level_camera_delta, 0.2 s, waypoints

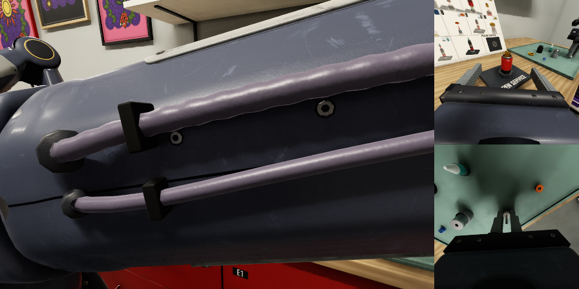R 260 260 355, -1 100 0, 48 0 -88, 15. L -114 225 584, 92 9 39, 39 0 -92, 110. Base. Camera 288, -1 29 96, 100 3 0

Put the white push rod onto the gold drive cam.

R497482502500500500497 L500500500501500498500 B500501500
